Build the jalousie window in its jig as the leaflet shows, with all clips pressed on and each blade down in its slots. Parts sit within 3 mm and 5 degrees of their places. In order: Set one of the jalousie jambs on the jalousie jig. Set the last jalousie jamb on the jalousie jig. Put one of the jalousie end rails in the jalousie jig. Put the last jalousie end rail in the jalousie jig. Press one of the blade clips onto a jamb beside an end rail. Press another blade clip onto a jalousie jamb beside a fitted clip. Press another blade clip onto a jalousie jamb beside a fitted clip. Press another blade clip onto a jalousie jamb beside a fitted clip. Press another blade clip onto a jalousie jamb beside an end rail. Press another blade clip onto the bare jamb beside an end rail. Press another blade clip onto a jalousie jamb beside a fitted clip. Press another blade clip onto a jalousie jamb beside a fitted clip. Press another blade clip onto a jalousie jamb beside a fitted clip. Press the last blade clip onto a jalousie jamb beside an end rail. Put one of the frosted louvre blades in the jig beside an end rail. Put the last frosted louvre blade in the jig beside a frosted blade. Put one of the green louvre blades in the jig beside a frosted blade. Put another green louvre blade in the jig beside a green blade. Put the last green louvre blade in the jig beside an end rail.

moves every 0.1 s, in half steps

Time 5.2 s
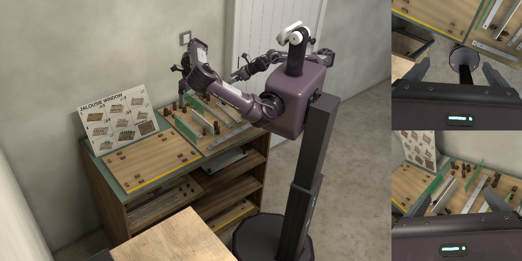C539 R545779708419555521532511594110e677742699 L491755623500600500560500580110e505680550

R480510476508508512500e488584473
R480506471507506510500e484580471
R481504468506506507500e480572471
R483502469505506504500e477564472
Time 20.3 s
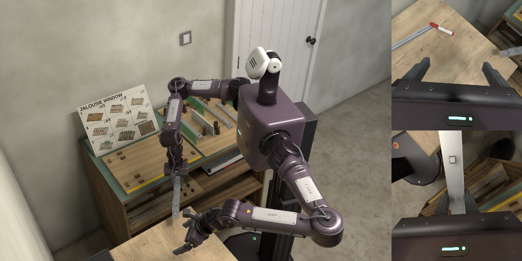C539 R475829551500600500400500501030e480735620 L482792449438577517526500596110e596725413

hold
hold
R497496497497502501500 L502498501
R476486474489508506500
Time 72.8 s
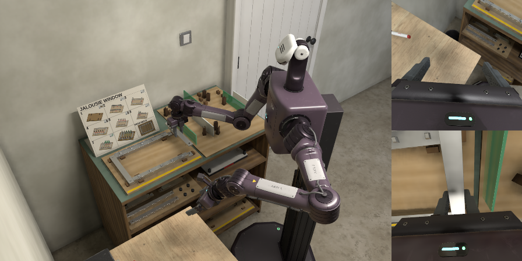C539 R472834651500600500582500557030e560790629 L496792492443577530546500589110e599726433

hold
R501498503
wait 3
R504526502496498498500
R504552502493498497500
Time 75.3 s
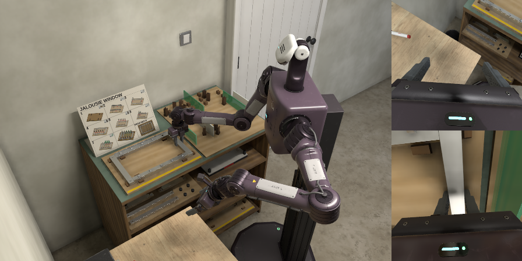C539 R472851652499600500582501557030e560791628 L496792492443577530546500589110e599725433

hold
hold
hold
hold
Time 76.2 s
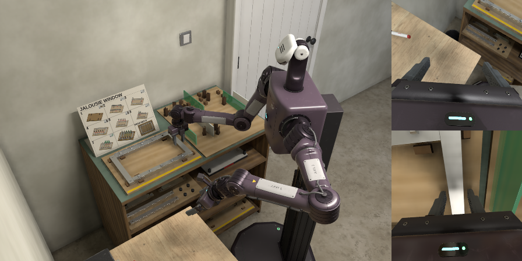C539 R472849652499600499582501557044e560791628 L496792492443577530546500589110e599726433

R526420511500512500500
R547418523500524500500
R569430532501536498486
R588458539499546497500
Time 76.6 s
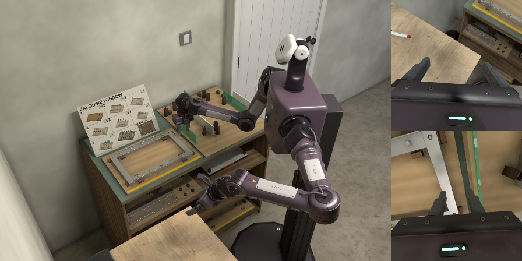C539 R482830656499600500591501542044e567793630 L496792492443577530546500589110e599726433

R601486544498552499500
R605498549501554498500
R605500549501556498500e572512501
R604502548499556497500
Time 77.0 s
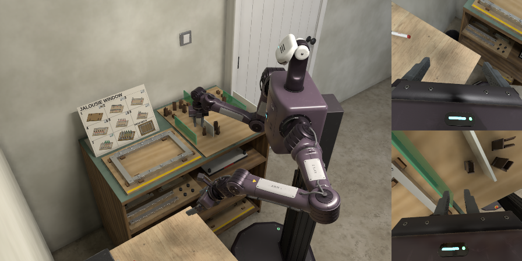C539 R504828666499600500600501502030e584797631 L496792492443577530546500589110e599725433

R604502546499554497500
R596500544501550498500
R583502539501544498500
R564502528500534500500
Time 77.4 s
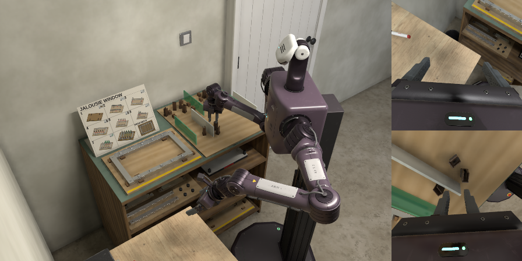C539 R525828675500600500593500465030e597798629 L496792492443577530546500589110e599725433

R540502518500522500500
R520502509501510498500
hold
hold
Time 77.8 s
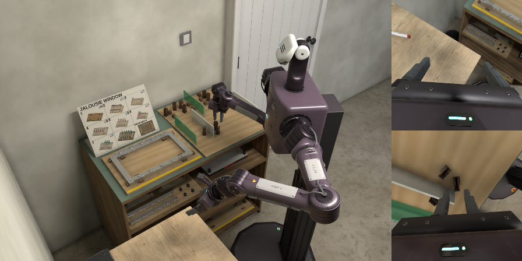C539 R530829677500600500589500455030e601797628 L496792492443577530546500589110e599725433

hold
R502532501
R500562500
R500564500
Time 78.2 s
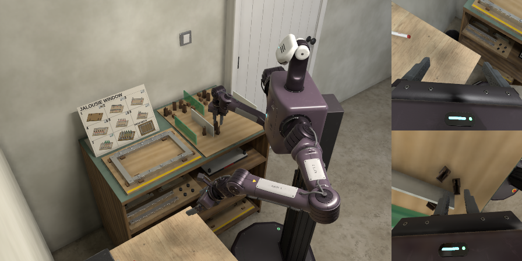C539 R530834677501600500589499455030e600798626 L496792492443577529546500589110e599725433

R500554500
R502542501
R504534502
R504528502
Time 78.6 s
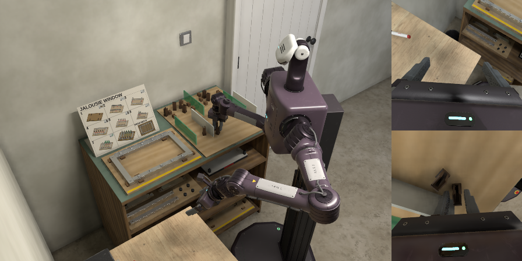C539 R530846677501600500589500455030e599798622 L496792492443577530546500589110e599725433

R502524501
R500514500
hold
R502500501
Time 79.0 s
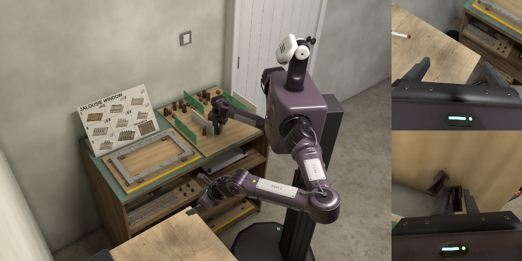C539 R530849677500600500589500455030e598798621 L496792492443577530546500589110e599725433

R502500501500500500470
hold
hold
hold
hold
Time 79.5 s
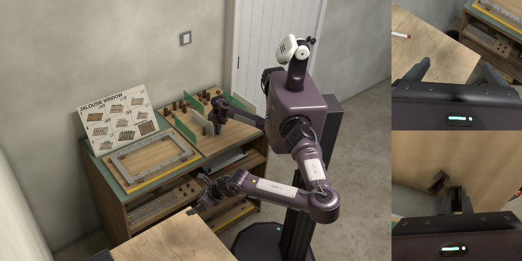C539 R530849677501600500589500455016e598798621 L496792492443577530546500589110e599725433

hold
R502496501
R502484501
R504468502
R504448502
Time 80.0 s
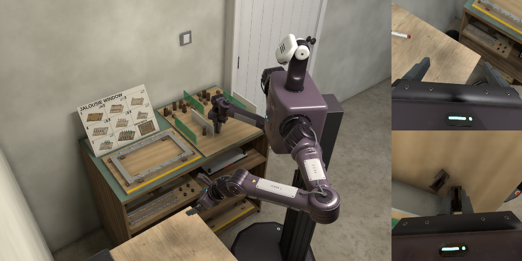C539 R530846677500600500589500455015e599798622 L496792492443577530546500589110e599725433

R502430501
R502424501
R501428503
R501446503
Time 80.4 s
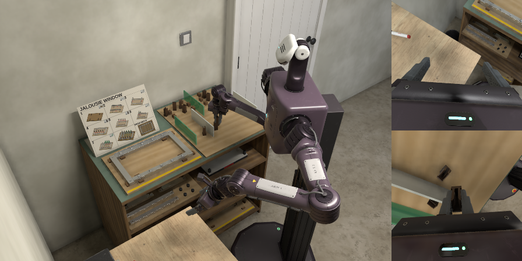C539 R530830677500600501589500455015e601797628 L496792492443577530546500589110e599725433

R502466501
R502484501
R502494501
hold
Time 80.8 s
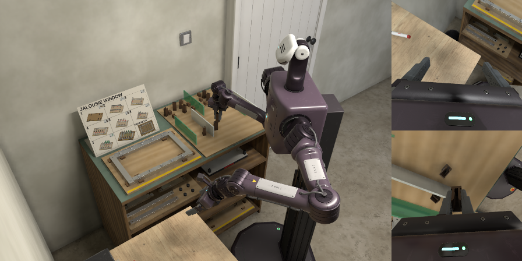C539 R530825677501600500589500455015e600797631 L496792492443577530546500589110e599725433

hold
R487498485503492503500
R468498468506480507500
R446498448508468512500
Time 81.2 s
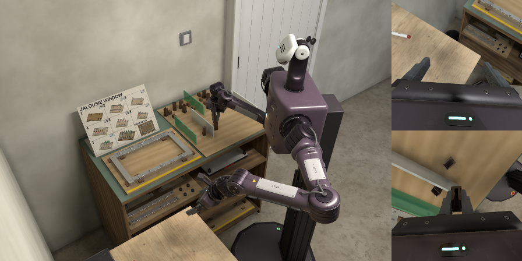C539 R525825672497600503594504465015e601797630 L496792492443577529546500589110e599725433

R428498429509460515500
R419498416508454512500
R417500411506450507500
R415504410505450504500
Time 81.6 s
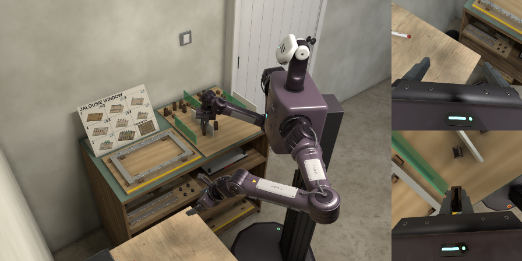C539 R509825656489599506599511496015e597798628 L496792491443577530546500589110e599725433

R414506412502450501500
R417512411499450497500
R421516411499450493500
R427518413499452488500
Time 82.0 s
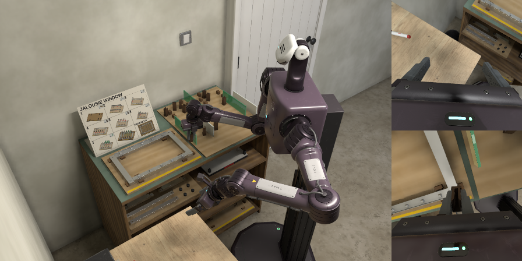C539 R488828633491600503592507538015e582797627 L496792492443577529546500589110e599725433

R433516423498458484500
R451510443498468486500
R470504465497478492500
R488502484
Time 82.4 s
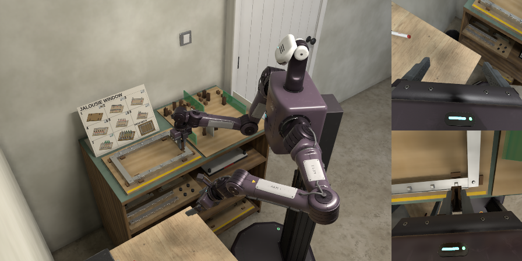C539 R477831622500600500582500557015e567794623 L496792491443577530546500589110e599726433

R499500497500498500500
hold
hold
hold
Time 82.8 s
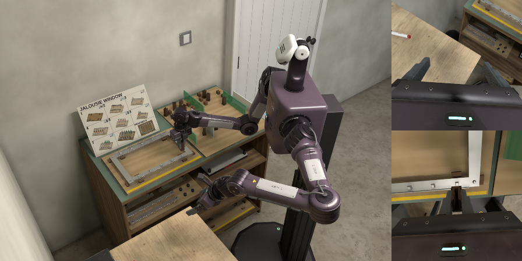C539 R477831622500600501582500557015e567794623 L496792492443576530546500589110e599726433

hold
R503520503
R504540506498502499500
R505542504
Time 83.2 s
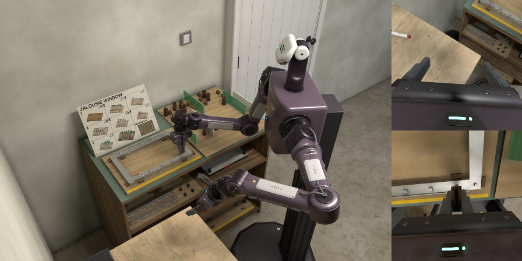C539 R477837622500600500583500556015e567794622 L496792492443577530546500589110e599726433

R501532503
R502524501
R502516501
R502514501
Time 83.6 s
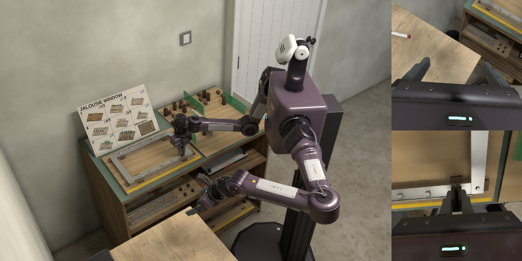C539 R477841622500600500583500556015e568794621 L496792492443577530546500589110e599726433

R504514502
R501516503
R501512503
R501512503
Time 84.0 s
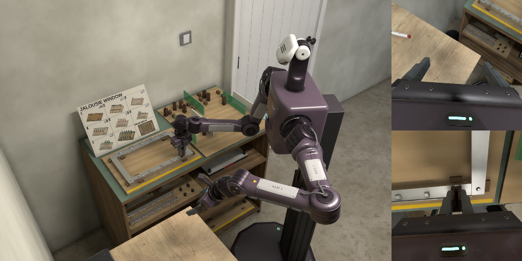C539 R478843622500600500583500556015e568794621 L496791491443576530546500589110e599725433

hold
hold
R501508503
R501504503
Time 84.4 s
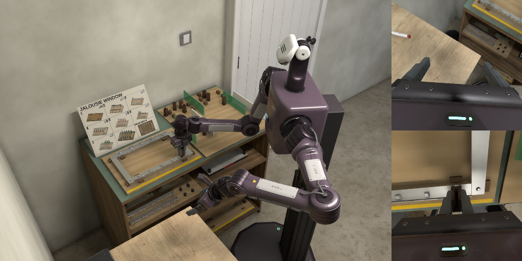C539 R478843622500600500583500556015e568794621 L496792491443577530546500589110e599725433

R501502503
R501500503
R501498503
hold
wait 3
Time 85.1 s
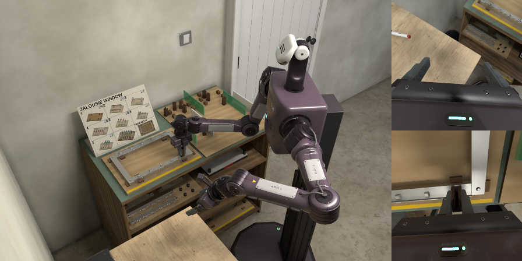C539 R478843622500600500583500556015e568794621 L496792492443577530546500589110e599725433

R501500503
R501502503500500500515
R501504503
hold
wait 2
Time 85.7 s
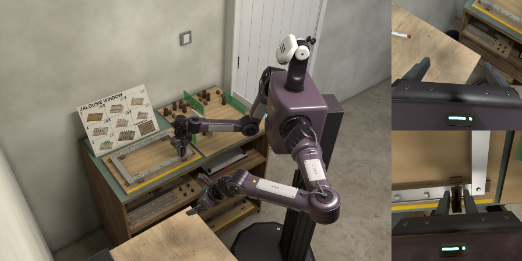C539 R477844622500600500583500556031e568794621 L496792492443577530546500589110e599725433

hold
hold
hold
hold
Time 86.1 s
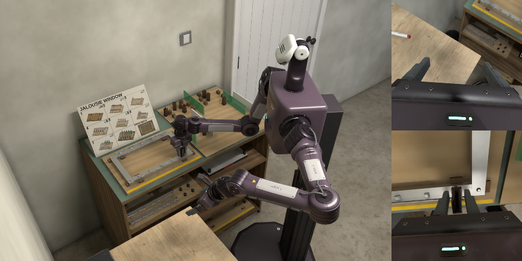C539 R477844622500600500583500556030e568794621 L496792492443577530546500589110e599726433

R501482503
R501460503
R502432505500498504500
R506418511501494512500
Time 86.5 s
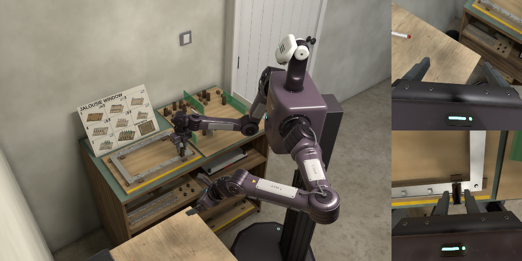C539 R477835622499600500582501557030e568794622 L496792492443577530546500589110e599726433

R511440529504484526500
R516474542505476537500
R514492532504482526500
hold
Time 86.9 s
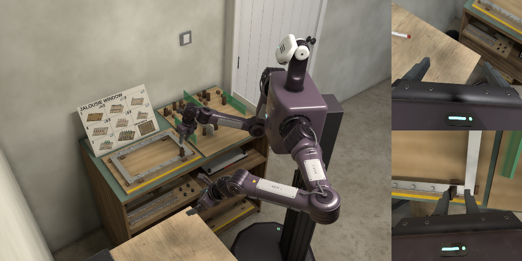C539 R480827629478598502573515567030e579797622 L496791492443576530546500589110e599726433

R500500504500500500508
R513502530505486502500
R537502569515462506500
R556500592520450504500e549506504
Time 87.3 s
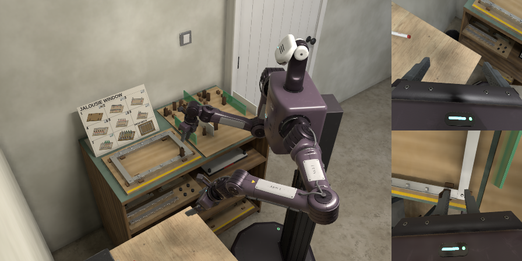C539 R483827636476597504562513578030e584798622 L495792491443577530546500589110e599725433

R562500597521448498500
R559502598522448494500
R554504596520448494500
R555504594518448488500
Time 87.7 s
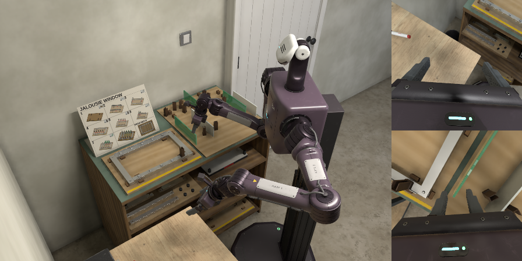C539 R496828657476597509526498596038e591798619 L496791492443576530546500589110e599725433

R556504590514448484500
R551502577503456477500e468498512
R542502553492468468500e452496529
R529502533489480471500e452494534
